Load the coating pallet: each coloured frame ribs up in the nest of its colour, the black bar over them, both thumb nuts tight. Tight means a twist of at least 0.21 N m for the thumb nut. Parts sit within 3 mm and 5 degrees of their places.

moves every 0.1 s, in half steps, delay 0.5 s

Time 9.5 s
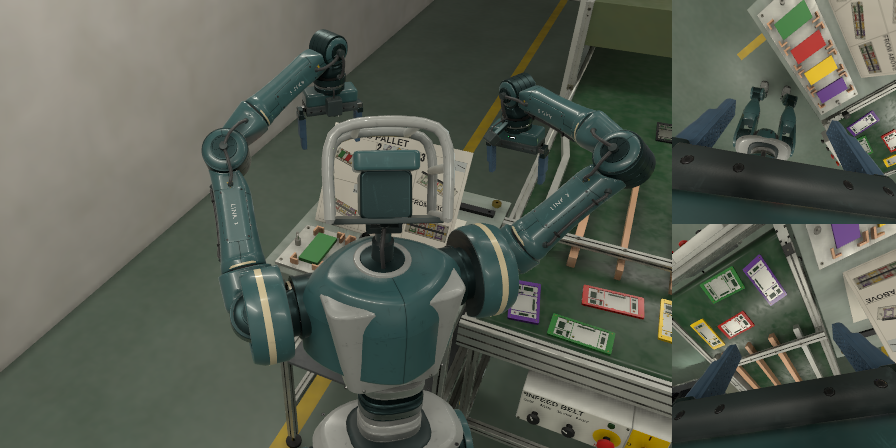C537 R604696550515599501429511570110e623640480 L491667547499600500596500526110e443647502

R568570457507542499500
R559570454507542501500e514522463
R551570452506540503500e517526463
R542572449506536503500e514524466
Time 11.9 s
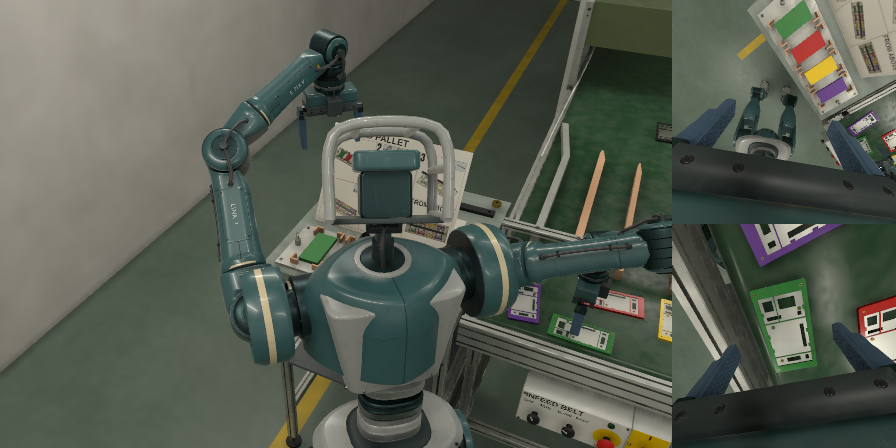C537 R638763506500600500547500588110e634662448 L491667547499600500596501526110e443646502

R514538494 L442524468e429484455
R514542494 L425530459e416482443
R510540496497502500500 L418534455e412496444
R506534497 L418534455e415514450
R503526500500500500500 L419536457e419526454
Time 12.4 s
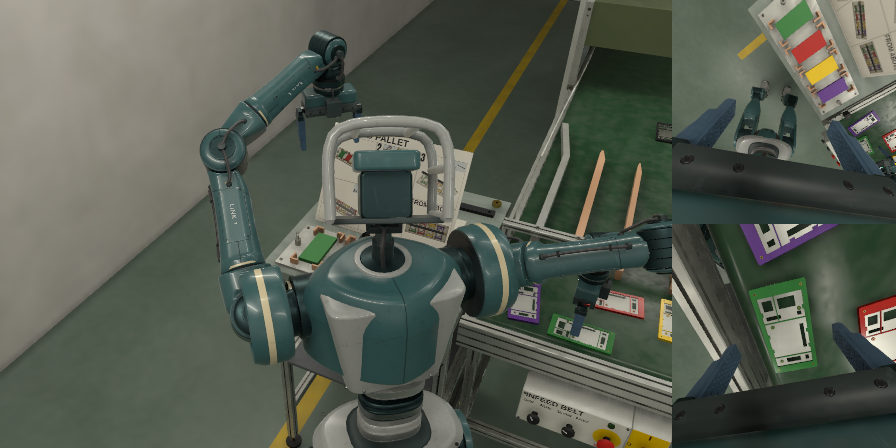C537 R639766506500600500547500588110e635663449 L488668546499600500596501526110e438645499

R500516500 L419534457e423530452
R500506500 L418534455e428534448
L418536455e433538445
L419536457e439540442
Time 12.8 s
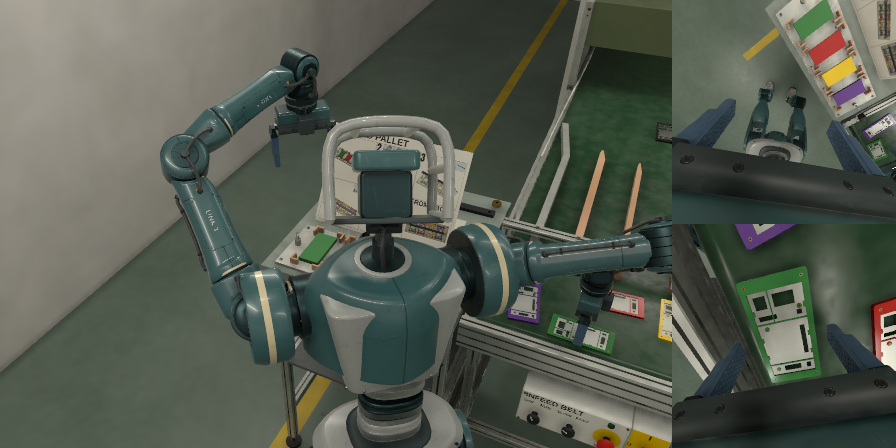C537 R641773505500600500548500588093e637666452 L474674538499600501596500526110e423644489

L419534457e443542441
L419534457e449546438
L419534457e454550438
L425532459e461548439
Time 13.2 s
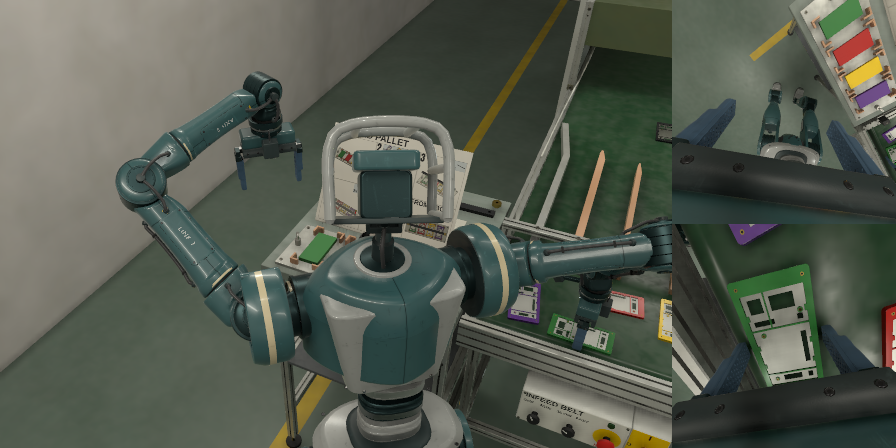C537 R641777505500600500548500588087e639668454 L454683527500600501596500526110e402653475

L433528465
L445524471
L459518476
L476510487
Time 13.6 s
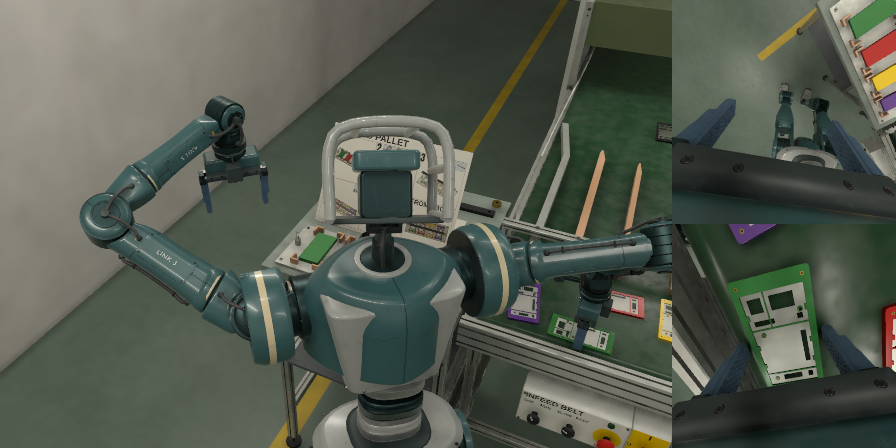C537 R641777505500600500548500588087e639668454 L436691517500600501596500526110e390663461

hold
L500500500
R500500500500500500460
R500500500500500500460
